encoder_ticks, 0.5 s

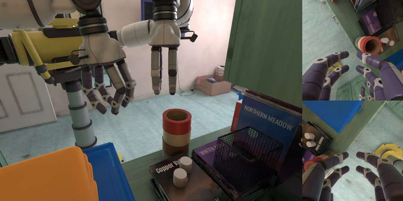R joints 109 22 -94 94 -78 86 48, 708 -59 223, 12 6 -99, -91 -40 -14, 26, tips 30 -26 235, 29 26 235, -29 25 234, -29 -25 234. L joints 103 27 -85 86 -82 94 12, 773 137 254, 11 -10 -99, 66 -74 15, 26, tips 29 26 235, 29 -26 234, -29 -25 235, -29 26 235. Torso joints 529. Camera 1203 -301 482, -69 59 -42, 66 76 -2
3293,2299,976,3112,1164,3030,2590,26,30,-26,235,29,26,235,-29,25,234,-29,-25,234,3225,2351,1084,3023,1118,3118,2185,26,29,26,235,29,-26,234,-29,-25,235,-29,26,235,529

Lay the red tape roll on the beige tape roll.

3293,2298,976,3110,1165,3032,2589,26,30,-26,235,29,26,235,-29,24,234,-29,-25,234,3233,2433,1103,3145,1150,3140,2231,26,29,26,235,29,-26,234,-29,-25,235,-29,25,235,529
